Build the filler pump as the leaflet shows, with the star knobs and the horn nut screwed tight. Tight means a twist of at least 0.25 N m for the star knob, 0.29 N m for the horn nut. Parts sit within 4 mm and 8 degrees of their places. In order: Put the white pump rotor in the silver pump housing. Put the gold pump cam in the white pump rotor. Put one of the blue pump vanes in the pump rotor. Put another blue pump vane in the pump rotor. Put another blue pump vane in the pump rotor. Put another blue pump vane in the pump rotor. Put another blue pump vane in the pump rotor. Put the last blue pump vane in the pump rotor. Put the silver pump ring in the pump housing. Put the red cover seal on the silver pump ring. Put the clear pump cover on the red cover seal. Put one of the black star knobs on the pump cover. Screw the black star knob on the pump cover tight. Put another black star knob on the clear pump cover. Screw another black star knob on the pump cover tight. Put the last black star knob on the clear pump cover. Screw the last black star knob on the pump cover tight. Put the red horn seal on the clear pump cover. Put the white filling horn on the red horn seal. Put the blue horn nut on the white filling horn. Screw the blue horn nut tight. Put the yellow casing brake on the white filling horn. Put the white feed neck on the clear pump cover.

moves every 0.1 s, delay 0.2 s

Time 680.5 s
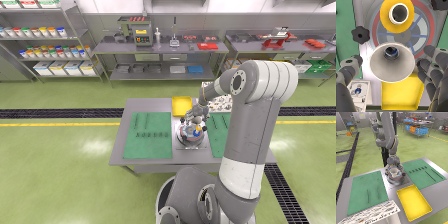C553 R556689366498600499400498500119t500428676i530570678m500570678r470570678e554547300

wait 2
R500493501
R500485501
R500476500
R500471499
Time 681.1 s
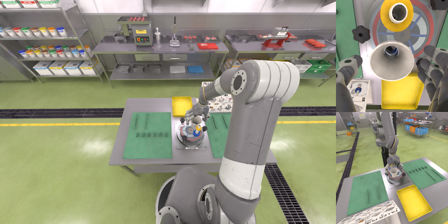C553 R556686367498600499400498500119t500427676i530570678m500570678r470570678e554546298

R501466499501500500500e494486481
R501464499
R500463497
R500464495
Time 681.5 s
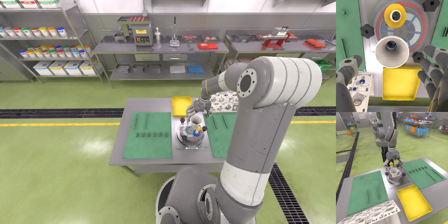C553 R556672366498600500400498499119t500427676i530570678m500570678r470570678e552540290

R500466490
R500469484500500499500
R500472479
R500474475
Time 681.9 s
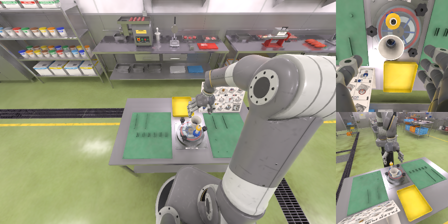C553 R556657362499600501400499499119t500427676i530570678m500570678r470570678e551534278

R500478472
R500481469499501499500
R501484466
R501486465
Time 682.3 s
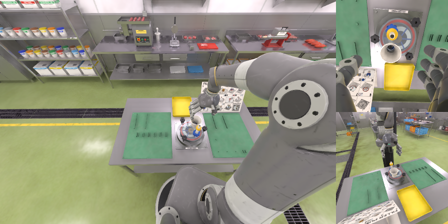C553 R556646350499600501400499500119t500427676i530570678m500570678r470570678e549528263

R501488468
R501490471
R500493477
R499495483
